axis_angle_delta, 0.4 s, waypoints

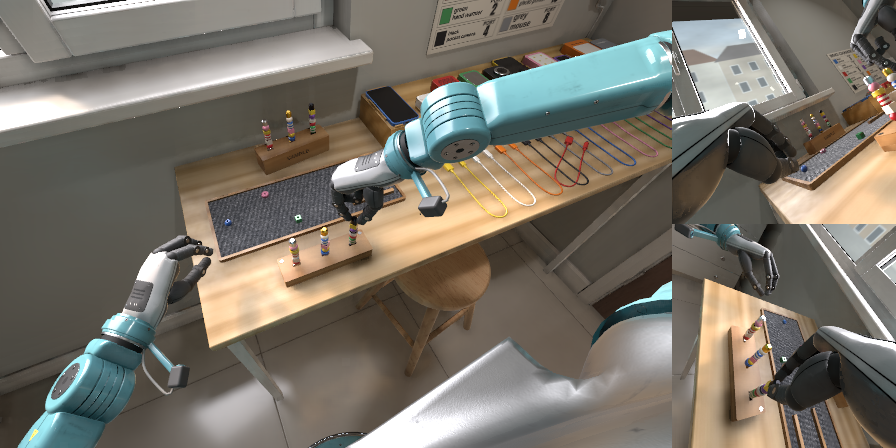R 439 -225 104, 1 -1 -100, 74 67 0, 1, tips 16 35 124, 16 58 125, 7 45 65. L 519 21 55, 50 -64 -59, -54 30 -79, 2, tips 15 -38 124, 21 -55 125, 4 -56 125. Base. Camera 165 -36 525, 52 -29 -80, -49 -87 0

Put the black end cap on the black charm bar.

right position: -0.1 0.1 -0.1; rotation: 0.00 0.00 -1.00 10.1; gripper: 0.0; thumb: 0.0 0.5 -0.2; index: 0.1 -0.5 -0.1; middle: 0.0 0.0 0.0
left gripper: 0.2; thumb: 0.0 0.0 0.0; index: 0.0 0.0 0.0; middle: 0.0 0.0 0.0
base: 0.0 0.0 0.0
